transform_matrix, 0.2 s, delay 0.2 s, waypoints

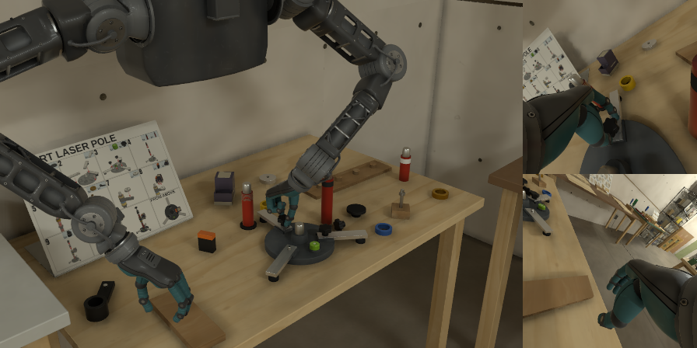R 300 -308 122, 0 0 -100, 75 67 0, 48, tips 15 15 124, 21 78 126, 4 78 125, -12 79 121. L 98 171 50, 0 0 -100, 97 24 0, 8, tips 1 -29 124, 30 -60 125, 7 -44 70, -10 -42 61. Base. Camera 1099 -698 805, -71 56 -42, 63 78 -2
right matrix: -0.667 0.745 0.003 0.300 0.745 0.667 -0.002 -0.308 -0.003 0.001 -1.000 0.122; gripper: 0.048; thumb: 0.015 0.015 0.124; index: 0.021 0.078 0.126; middle: 0.004 0.078 0.125; ring: -0.012 0.079 0.121
left matrix: -0.245 0.970 0.003 0.098 0.970 0.245 0.000 0.171 -0.001 0.003 -1.000 0.050; gripper: 0.008; thumb: 0.001 -0.029 0.124; index: 0.030 -0.060 0.125; middle: 0.007 -0.044 0.070; ring: -0.010 -0.042 0.061
base: 0.000 0.000 0.000

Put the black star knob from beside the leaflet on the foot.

right matrix: -0.663 0.749 0.006 0.300 0.749 0.663 -0.003 -0.308 -0.006 0.002 -1.000 0.122; thumb: 0.015 0.014 0.124; ring: -0.012 0.078 0.121
left matrix: -0.243 0.970 0.002 0.096 0.970 0.243 -0.001 0.170 -0.001 0.001 -1.000 0.050; gripper: 0.011; thumb: -0.002 -0.026 0.124; index: 0.032 -0.064 0.125
